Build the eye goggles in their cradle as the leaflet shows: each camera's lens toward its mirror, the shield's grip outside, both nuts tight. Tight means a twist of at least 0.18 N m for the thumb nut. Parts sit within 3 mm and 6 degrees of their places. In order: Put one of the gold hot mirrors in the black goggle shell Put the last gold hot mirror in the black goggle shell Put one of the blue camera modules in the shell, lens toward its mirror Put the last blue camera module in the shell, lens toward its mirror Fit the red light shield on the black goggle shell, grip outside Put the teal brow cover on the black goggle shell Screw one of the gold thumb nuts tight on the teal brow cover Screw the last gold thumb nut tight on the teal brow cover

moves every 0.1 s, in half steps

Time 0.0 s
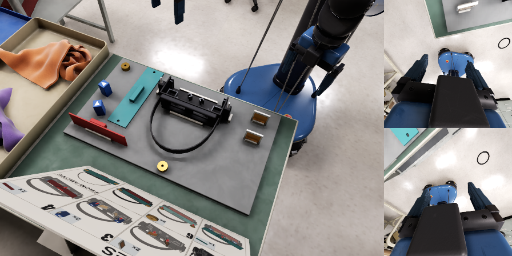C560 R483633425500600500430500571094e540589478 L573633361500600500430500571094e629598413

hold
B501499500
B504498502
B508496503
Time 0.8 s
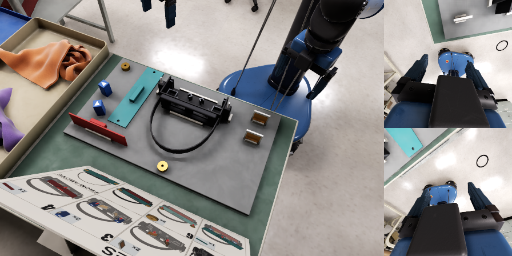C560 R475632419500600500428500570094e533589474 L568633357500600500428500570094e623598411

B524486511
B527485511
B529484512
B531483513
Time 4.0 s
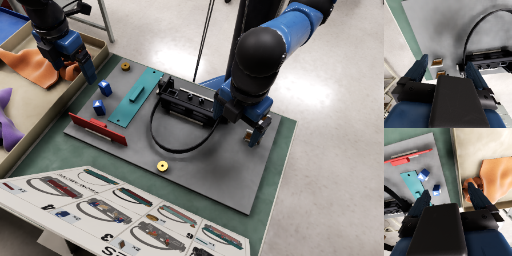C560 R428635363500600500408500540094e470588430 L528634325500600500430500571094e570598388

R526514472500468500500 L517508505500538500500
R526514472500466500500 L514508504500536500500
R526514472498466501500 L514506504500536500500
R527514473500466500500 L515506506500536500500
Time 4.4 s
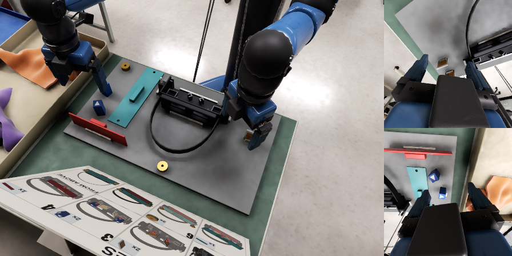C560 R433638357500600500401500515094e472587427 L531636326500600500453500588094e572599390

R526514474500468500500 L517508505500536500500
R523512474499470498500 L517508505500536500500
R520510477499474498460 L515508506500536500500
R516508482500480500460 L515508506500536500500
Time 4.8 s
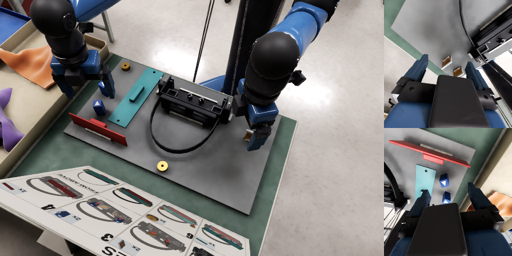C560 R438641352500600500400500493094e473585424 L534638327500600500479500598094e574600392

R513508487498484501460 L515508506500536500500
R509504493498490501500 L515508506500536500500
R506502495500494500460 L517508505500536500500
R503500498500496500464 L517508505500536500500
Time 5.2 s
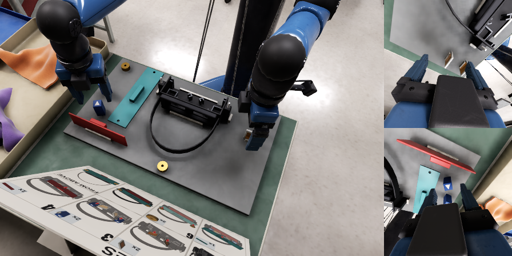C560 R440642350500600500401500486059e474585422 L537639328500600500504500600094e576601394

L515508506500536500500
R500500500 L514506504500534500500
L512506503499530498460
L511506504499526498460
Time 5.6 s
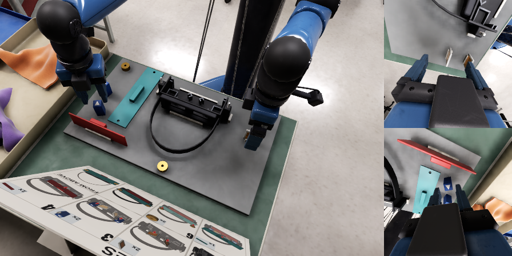C560 R440642350500600500401500486038e474585422 L541641329500600500532500595094e578601396

L508504504500520500460
L507502502500512500460
L504500502500506500460
L503500500500504500466
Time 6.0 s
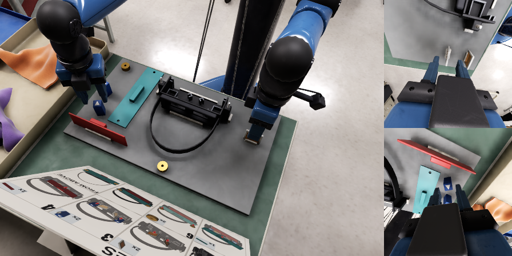C560 R440642350500600500401500486038e474585422 L542642329500600500540500592037e579602397

L500500500
hold
hold
hold
L500508500
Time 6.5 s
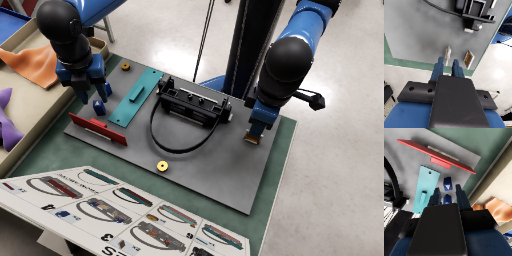C560 R440642350500600500401500486038e474585422 L542642329500600500541500591024e579602397

L500518500
L502524499
L503526500498498501500
L501520502
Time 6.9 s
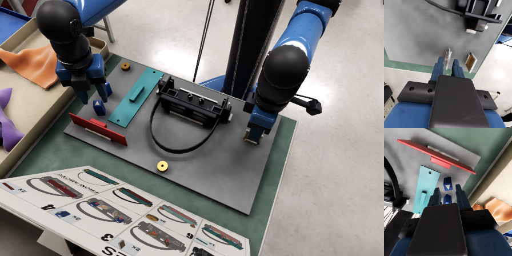C560 R440642350500600500401500486038e474585422 L542647329500600500540500592024e579602398

L500512500
L500506500
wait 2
L500498500500500500476
hold
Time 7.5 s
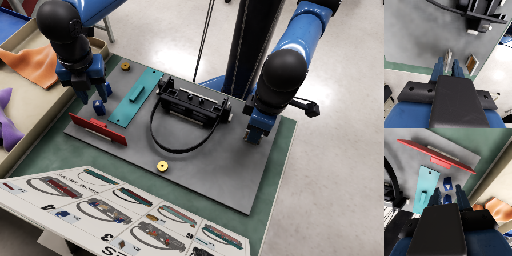C560 R440642350500600500401500486038e474585422 L542648329500600500540501592024e580602399

hold
hold
hold
hold
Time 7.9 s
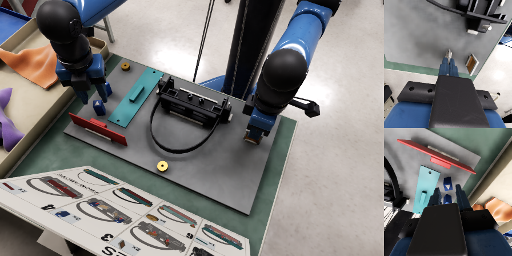C560 R440642350500600500401500486038e474585422 L542648329500600500540501592004e580602399

hold
hold
L501492502
L500476503
L491454507500496500500
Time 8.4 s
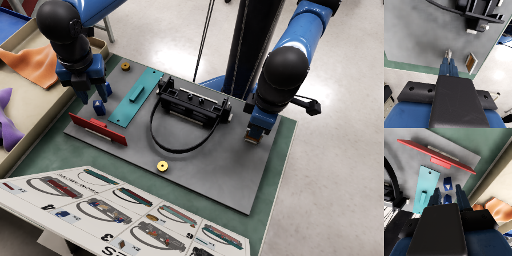C560 R440642350500600500401500486038e474585422 L542646329500600499540501592004e580602399

L474430516498488501500
L458432528497480502500
L440456540497470505500
L428480547498466507500
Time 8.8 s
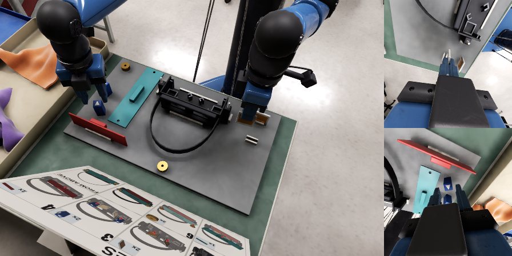C560 R440642350500600500401500486038e474585422 L533633335498600497525504597004e577602399

L427494550501464504500
L429500552504464502500
L429502552504464502500
L429502552504464502500
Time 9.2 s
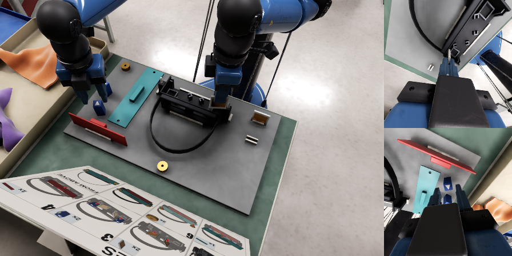C560 R440642350500600500401500486038e474585422 L517633346497600497498503600004e573601399

L430502551503466500500
L433504548504468499500
L438510544506468498500
L449520536505474496500
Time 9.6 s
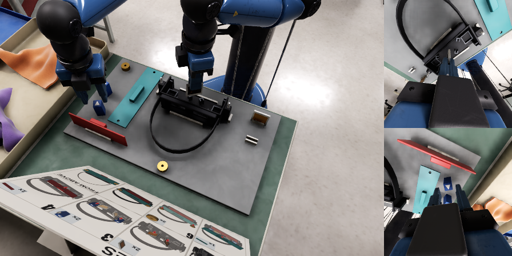C560 R440642350500600500401500486038e474585422 L502634357499600499472501596004e566600399

L464530526502482499500
L480530516501490502500
L493524508501496502500
L500514503
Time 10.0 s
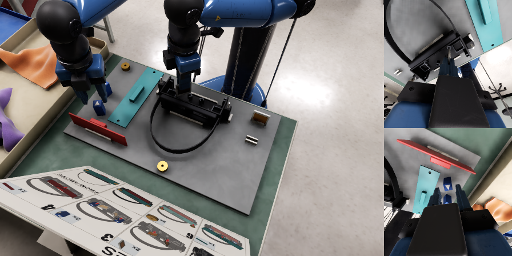C560 R440642350500600500401500486038e474585422 L497640360500600500464500593004e564599399

L500506500
hold
hold
hold
hold
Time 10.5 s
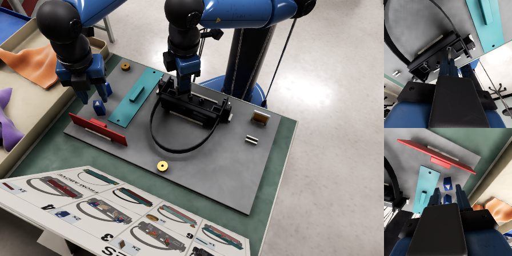C560 R440642350500600500401500486038e474585422 L497641360500600500464500593004e564600399

L500500500
L499502498
L499506498
L500512500
L500514500
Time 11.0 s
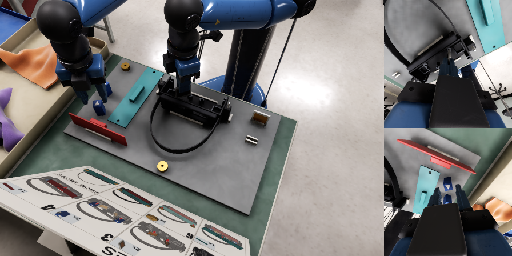C560 R440642350500600500401500486038e474585422 L496643360500600500464500593004e564600399

L500512500
hold
hold
hold
hold
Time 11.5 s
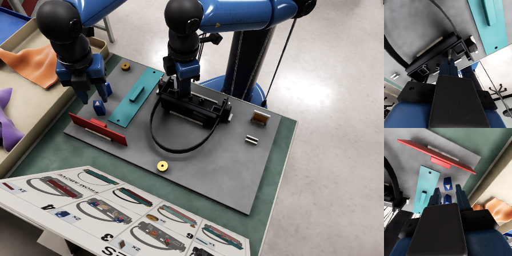C560 R440642350500600500401500486038e474585422 L496644360500600500464499593004e565600399

L500508500
L500514500
L500514500
L500510500500500500515
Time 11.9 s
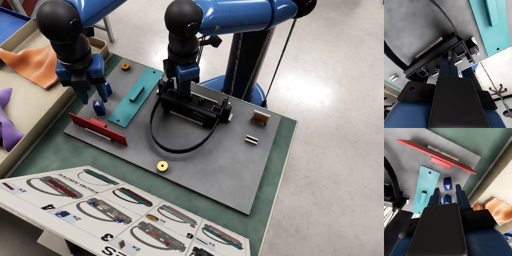C560 R440642350500600500401500486038e474585422 L496647360500600500464500593004e565600399

L500506500500500500509
hold
hold
hold
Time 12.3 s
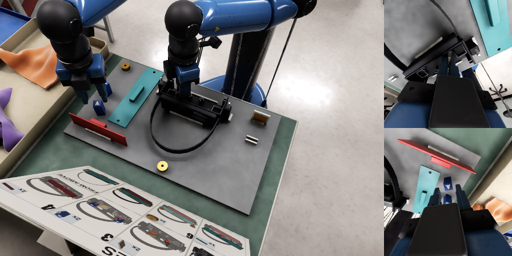C560 R440642350500600500401500486038e474585422 L496647360500600500464500593008e565600399

L500500500
L501496502
L501484502
L504468499500502500500
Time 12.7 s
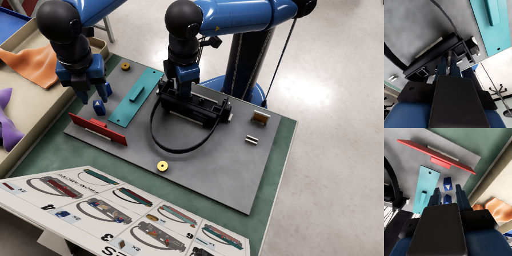C560 R440642350500600500401500486038e474585422 L496646360500600500464499593013e565600399

L525454493500510500500
L547448485500520500500
L563464480499528498500
L574484477499532498511
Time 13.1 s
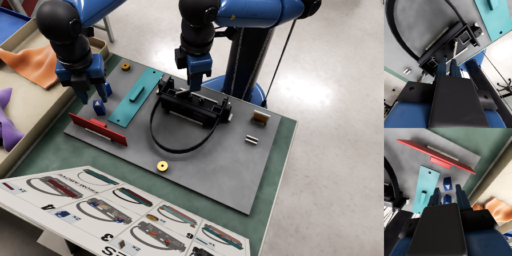C560 R440642350500600500401500486038e474585422 L505637357500600500477500597013e569601400

L580498475500534500500
L580502475498534501500
L578502476497534500500
L578504476499534498500
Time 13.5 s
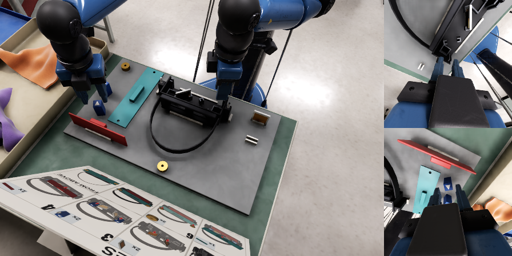C560 R440642350500600500401500486038e474585422 L523637352499600499503501600024e579603405

L578504476499534498500
L577504477499532498500
L569504478500530497500
L563508480500526497500
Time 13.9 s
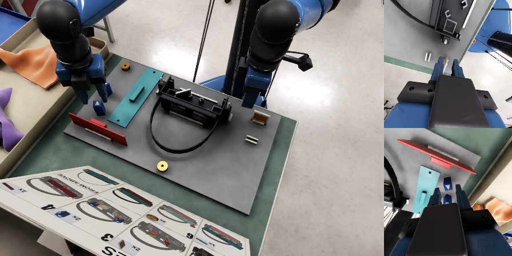C560 R440642350500600500401500486038e474585422 L538637348499600500525501597024e584603409

L552512484500522497500
L537514488499516498500
L522514493499510498500
L510512497
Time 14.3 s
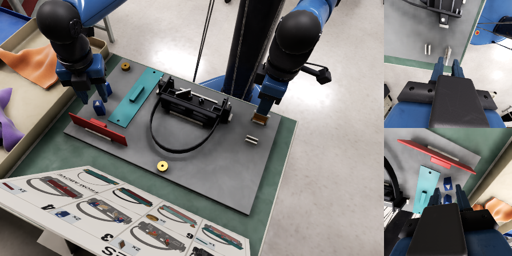C560 R440642350500600500401500486038e474585422 L548640344500600500540500592024e586603411

L503506500
L500502500
hold
hold
hold
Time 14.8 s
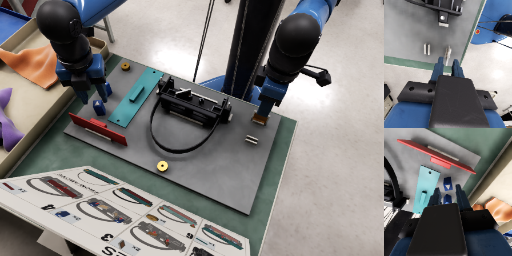C560 R440642350500600500401500486038e474585422 L549641344500600500540500592024e586603411

L500508500
L500520500
L501526502
L500526500
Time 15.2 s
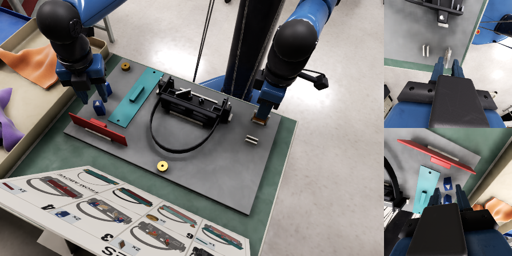C560 R440642350500600500401500486038e474585422 L549645344500600500540500592024e587603412

L500520500
L500512500
L500506500
hold
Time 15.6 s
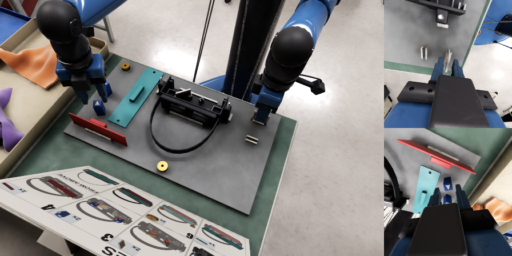C560 R440642350500600500401500486038e474585422 L549648344500600500540500592024e587603413

hold
L500498500501500502476
hold
hold
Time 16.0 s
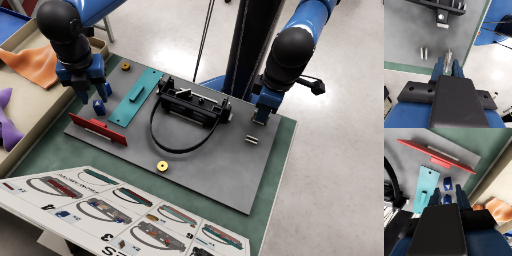C560 R440642350500600500401500486038e474585422 L549648344500600500540500592021e587603413

hold
hold
hold
L500498500
L500486500
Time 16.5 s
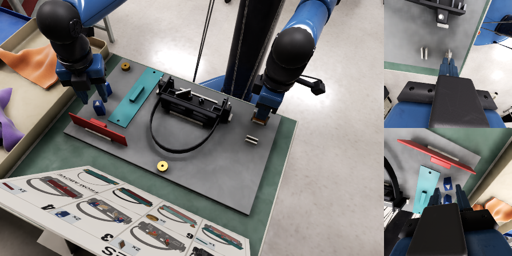C560 R440642350500600500401500486038e474585422 L549648344500600500540500592004e587603413

L500468500497502500500
L496440501494504502500
L487422503492508503500
L469428507489518506500
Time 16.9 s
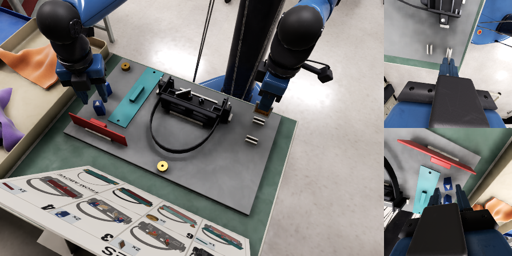C560 R440642350500600500401500486038e474585422 L547636344498600496543504590004e587603412

L452446510488528507500
L444468514492532506500
L443486515495532504500
L443496515497534500500
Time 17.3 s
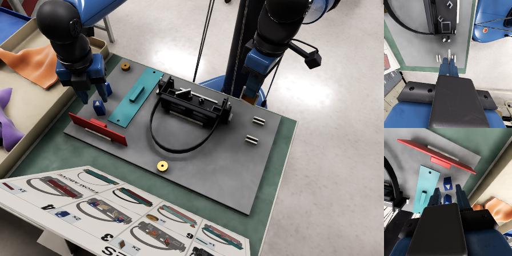C560 R440642350500600500401500486038e474585422 L536628347493599490562512578004e585603410

L446500515499534498500
L446500515500534500500
L444502516502534499500
L445506518502532496500
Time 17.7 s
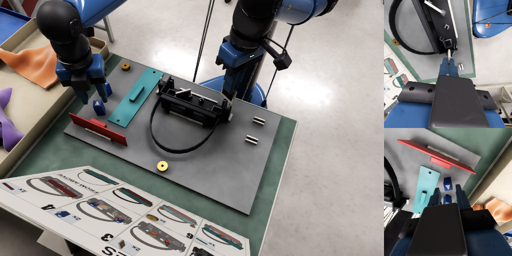C560 R440642350500600500401500486038e474585422 L525629349492599492578512561004e580603406

L448512516503532495500
L453524515507530492500
L463534514508524488500
L475540510507516492500
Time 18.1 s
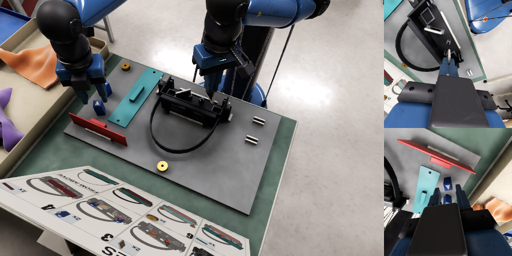C560 R440642350500600500401500486038e474585422 L513634353498600498592503540004e573602401

L487540506505508496500
L497530502502504499500
L501518502
L501508502500500500500
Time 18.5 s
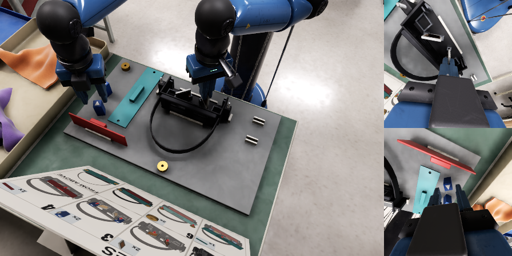C560 R440642350500600500401500486038e474585422 L511641354500600500593500536004e573602401

hold
hold
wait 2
L502500499
L500504497500498500500
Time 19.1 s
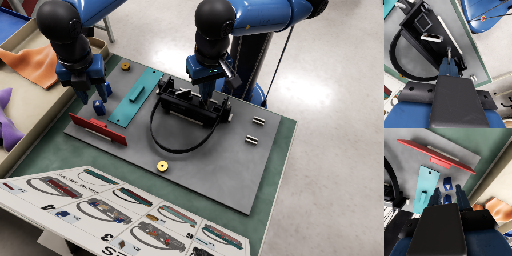C560 R440642350500600500401500486038e474585422 L511641354500600500593500536004e573602401

L499508498
L500510500
L500512500
L500512500
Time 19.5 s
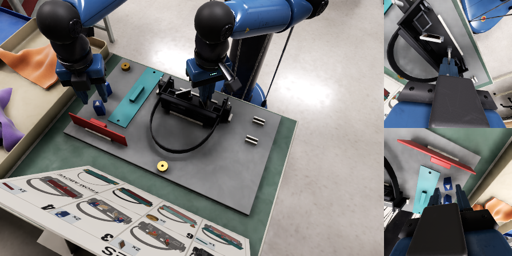C560 R440642350500600500401500486038e474585422 L511644354500600500593500536004e573602401

L500508500
hold
hold
hold
R500512500 L501506502
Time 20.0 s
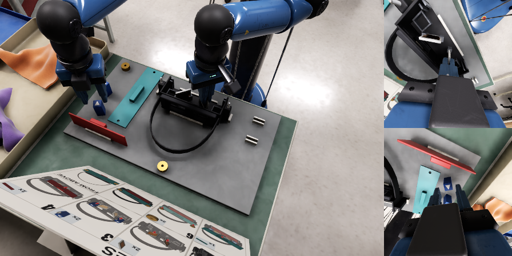C560 R440642350500600500401500486038e474585422 L511645354500600500593500536004e573602401

R500522503 L501512502
R500522503 L500512500
R500516500 L500510500
R500508500
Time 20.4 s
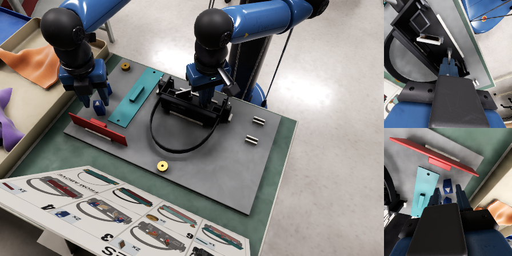C560 R440646350500600500401500486038e474585422 L511647354500600500593500536004e573602402

hold
hold
R500500500499500498472 L500500500500500500515
L500500500500500500509
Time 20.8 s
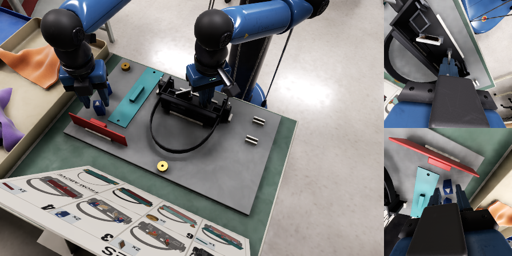C560 R440647350501600500401500486038e474585423 L511647354500600500593500536004e574602402

hold
hold
hold
hold
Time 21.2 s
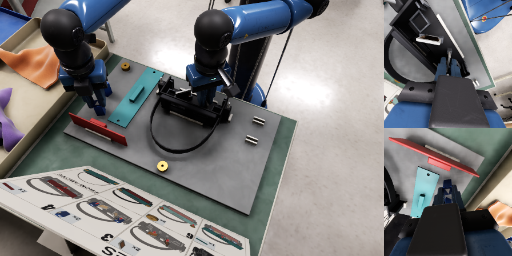C560 R440647350501600499401501486021e474585423 L511647354500600500593500536013e574602402

R501490502 L501490502
R501472502 L503474500500496500500
R501450502 L509462495500488500500
R504426502500504500500 L519460492500478500500
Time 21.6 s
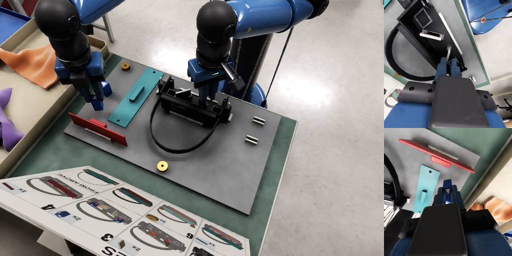C560 R440639350500600499401500486021e474585423 L512641353500600500591500543013e573602401

R512420503501514502500 L525466490500468500500
R522436505503526500500 L527476489500464500500
R527456509502534499500 L528484488500464500529
R529472508502536499500 L528490488500464500500
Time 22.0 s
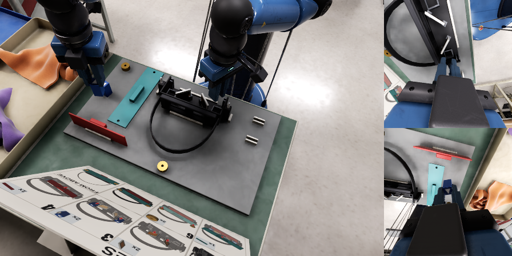C560 R444627351500600500400500503021e476586423 L518637351499600500578501562013e575602402

R529484508502536499500 L528492488498462501500
R529488508500536500500 L528494488498464501500
R530492509500538500500 L528498488498464501500
R530496509500538500500 L528498488498464501500
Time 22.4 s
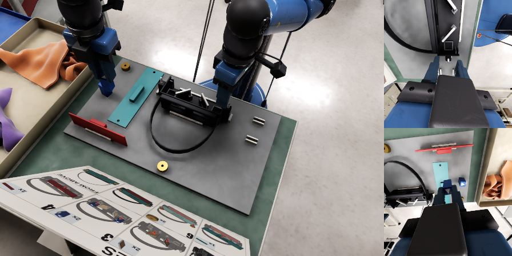C560 R451624353500600500406500535021e479588425 L525636347498600498554502584042e578602403

R530498509499536498500 L528498488498464501500
R529498508497536500500 L528498488500464500500
R529498508497536500500 L527496486500462500500
R528498506497536500500 L527496486498462501500
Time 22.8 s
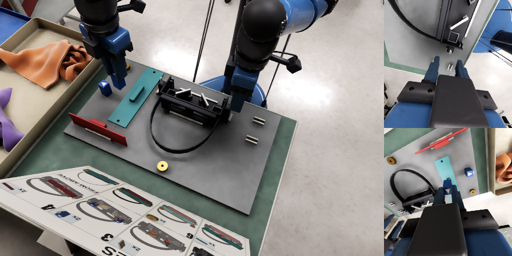C560 R457624355500600498418501557021e482590428 L530635345498600498532503595042e580603404

R529500508497536500500 L528498488498464501500
R529500508496536501500 L528498488500464500500
R531498506494536499500 L528498488501464502500
R531498506496536498500 L528498488500464503500
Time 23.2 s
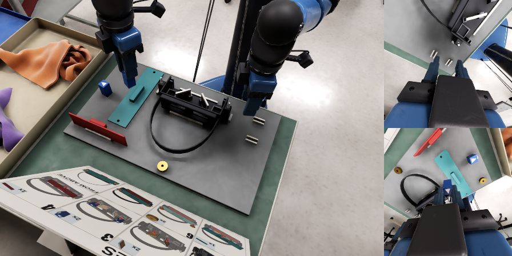C560 R464624357499600495439504580021e485593431 L537635342497600497500503600042e582603405

R529498508496536498500 L528498488498464501500
R529500508496536498500 L528496488500464500500
R529500508496536498500 L528496488500464500500
R529498508496536498500 L528498488500464500500
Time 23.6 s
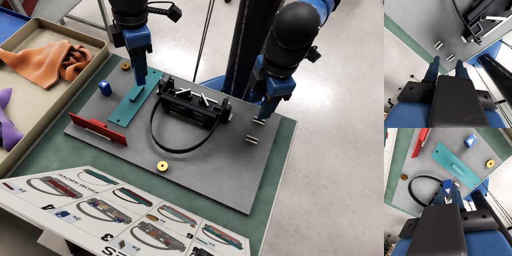C560 R470624358499600493461506592021e488595435 L543634339498600496476503597042e583603406

R529498508498536497500 L528498488498464501500
R531498506498536497500 L528498488498462501500
R531500506496536495500 L528498488501462502500
R529502508496536495500 L528498488501464502500
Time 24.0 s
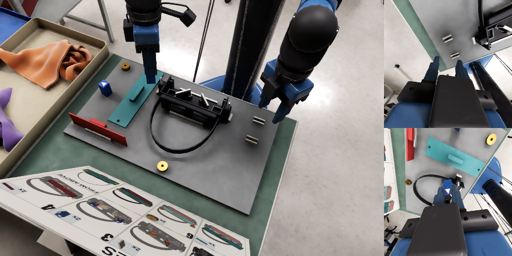C560 R477624360499600490492510599021e491596438 L550634336498600496446502584042e584603406

R529502508499536496500 L528498488498464501500
R530506509502536496500 L527498489498464501500
R530510509502536496500 L527496489500464500500
R529516510503536495500 L528496488501464502500
